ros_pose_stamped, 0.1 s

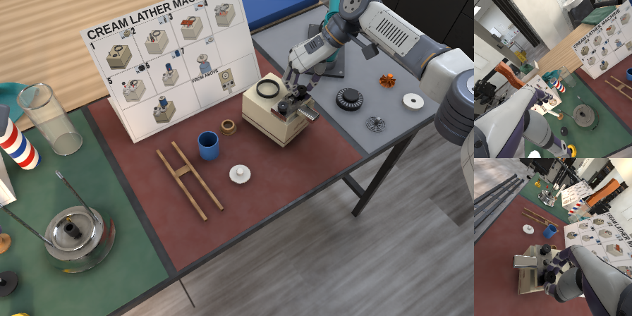R 668 -394 137, 0 1 -100, 31 95 1, 20, tips 15 28 124, 24 63 125, 7 64 126, -10 41 67, -21 39 60. L 564 233 409, 0 0 -100, -100 0 0, 96, tips 15 12 123, 21 -106 124, 4 -106 125, -13 -107 122, -28 -104 102. Camera 227 82 794, 45 -29 -84, -54 -84 0
right_pose: {position: {x: 0.6683, y: -0.3939, z: 0.1368}, orientation: {x: 0.155, y: 0.988, z: 0.003, w: 0.001}}
right_gripper: {position: 0.0205}
right_thumb: {thumb_x: 0.0149, thumb_y: 0.0282, thumb_z: 0.1245}
right_index: {index_x: 0.0237, index_y: 0.0630, index_z: 0.1252}
right_middle: {middle_x: 0.0066, middle_y: 0.0643, middle_z: 0.1255}
right_ring: {ring_x: -0.0096, ring_y: 0.0407, ring_z: 0.0665}
right_little: {little_x: -0.0209, little_y: 0.0388, little_z: 0.0597}
left_pose: {position: {x: 0.5640, y: 0.2334, z: 0.4085}, orientation: {x: 0.707, y: -0.707, z: 0.000, w: 0.001}}
left_gripper: {position: 0.0960}
left_thumb: {thumb_x: 0.0150, thumb_y: 0.0120, thumb_z: 0.1231}
left_index: {index_x: 0.0211, index_y: -0.1056, index_z: 0.1242}
left_middle: {middle_x: 0.0040, middle_y: -0.1062, middle_z: 0.1253}
left_ring: {ring_x: -0.0126, ring_y: -0.1069, ring_z: 0.1215}
left_little: {little_x: -0.0282, little_y: -0.1044, little_z: 0.1022}

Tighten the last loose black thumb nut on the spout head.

right_pose: {position: {x: 0.6680, y: -0.3945, z: 0.1365}, orientation: {x: 0.156, y: 0.988, z: 0.003, w: 0.001}}
right_gripper: {position: 0.0033}
right_thumb: {thumb_x: 0.0159, thumb_y: 0.0377, thumb_z: 0.1224}
right_index: {index_x: 0.0228, index_y: 0.0602, index_z: 0.1243}
right_middle: {middle_x: 0.0066, middle_y: 0.0587, middle_z: 0.1234}
right_ring: {ring_x: -0.0096, ring_y: 0.0407, ring_z: 0.0640}
right_little: {little_x: -0.0209, little_y: 0.0393, little_z: 0.0572}
left_pose: {position: {x: 0.5640, y: 0.2332, z: 0.4084}, orientation: {x: 0.707, y: -0.707, z: 0.000, w: 0.000}}
